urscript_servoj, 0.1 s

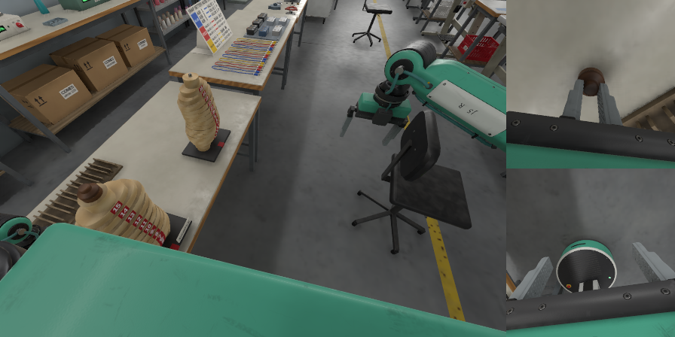R joints 82 41 -75 97 -95 100 -120, 611 -209 1054, 0 0 -100, -9 -100 0, 110. L joints 85 119 -130 109 -105 48 -151, 159 654 773, -1 0 -100, -57 82 0, 20. Torso joints 674. Base. Camera 126 18 1457, 59 13 -80, 22 -98 0
servoj([1.4348, 0.7127, -1.3055, 1.6924, -1.6496, 1.7535, -2.0974]) # right
rq_move(0) # right
servoj([1.4913, 2.0723, -2.2742, 1.8949, -1.8299, 0.8342, -2.6268]) # left
rq_move(208) # left
set_torso([0.674])
set_base([0.000, 0.000, 0.0000])

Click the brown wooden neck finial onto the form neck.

servoj([1.4346, 0.7138, -1.3052, 1.6932, -1.6494, 1.7533, -2.0977]) # right
servoj([1.4758, 2.0868, -2.2412, 1.9125, -1.8240, 0.8535, -2.6313]) # left
rq_move(254) # left
